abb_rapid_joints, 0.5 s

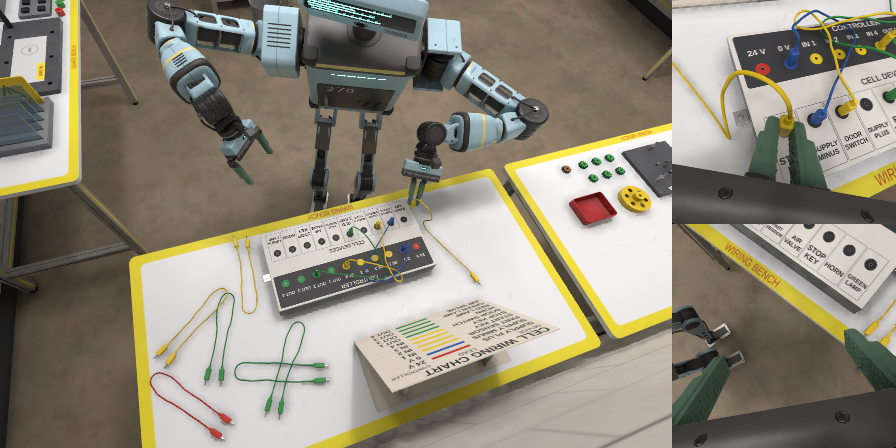R joints -10 117 43 114 126 -59 -37, 473 -271 214, 15 45 -88, 95 -31 0, 110. L joints 111 59 -89 139 -141 77 -102, 495 204 127, 70 -10 -70, -13 -99 1, 12. Torso joints 379. Base. Camera 1090 -67 1056, -47 3 -88, -6 100 7
T_ROB_R: MoveAbsJ [-9.7,116.6,42.9,113.9,125.8,-59.4,-37.0], vmax, fine, tool0;
T_ROB_R: g_MoveTo 110.0;
T_ROB_L: MoveAbsJ [110.7,58.9,-88.9,138.6,-141.3,76.6,-101.8], vmax, fine, tool0;
T_ROB_L: g_MoveTo 11.8;
Set_torso [379.1];
Set_base [0.0,0.0,0.0];

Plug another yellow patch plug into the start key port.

T_ROB_L: MoveAbsJ [106.3,55.6,-91.1,134.5,-148.2,73.9,-101.1], vmax, fine, tool0;
T_ROB_L: g_MoveTo 0.0;
Set_base [0.2,0.1,0.0];
